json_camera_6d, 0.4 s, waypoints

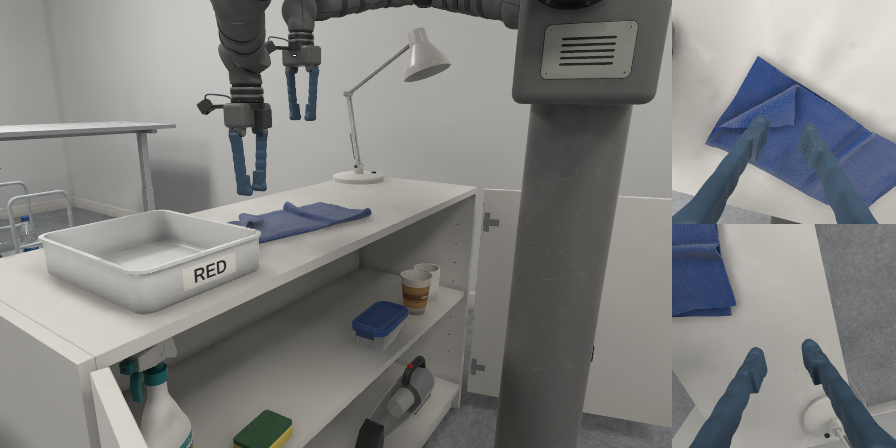R -85 -280 1175, 0 96 27, -73 -18 66, 40. L -170 -77 931, 0 97 26, 41 -23 88, 34. Camera 1035, 0 -97 -26
{"right": {"position": [-0.085, -0.280, 1.175], "rotation": [-0.688, 0.194, -0.699, -0.725, -0.182, 0.664], "gripper": 0.040}, "left": {"position": [-0.170, -0.077, 0.931], "rotation": [-0.910, -0.102, 0.402, 0.415, -0.234, 0.879], "gripper": 0.034}}

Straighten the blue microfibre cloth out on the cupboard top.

{"right": {"position": [-0.047, -0.119, 1.097], "rotation": [-0.632, 0.196, -0.749, -0.775, -0.165, 0.610], "gripper": 0.035}, "left": {"position": [-0.171, -0.079, 0.939], "rotation": [-0.915, -0.106, 0.390, 0.404, -0.239, 0.883], "gripper": 0.034}}
